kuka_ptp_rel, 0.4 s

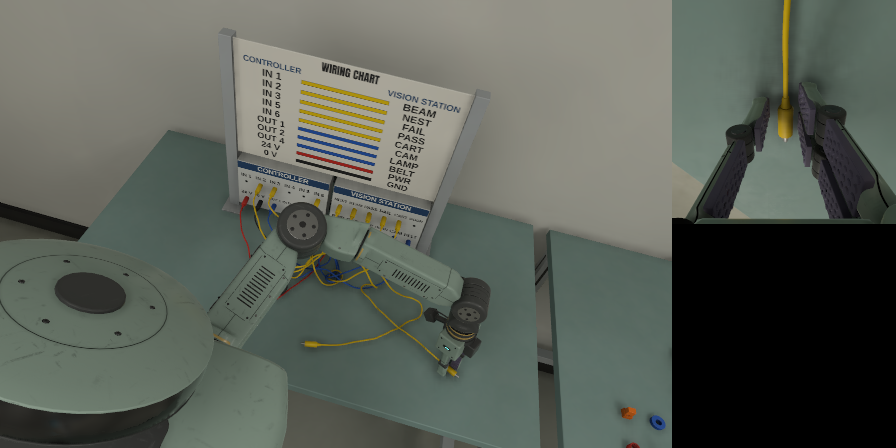R joints 11 110 103 90 67 72 -156, 535 -479 20, -5 -10 -99, 87 -50 0, 24. Torso joints 613. Base. Camera -32 -233 1041, 66 8 -75, 24 -96 12

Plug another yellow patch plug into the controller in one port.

PTP_REL {A1 -0.01, A2 0.05, A3 0.00, A4 0.12, A5 0.07, A6 -0.07, A7 -0.10}
GRIP(0.5)
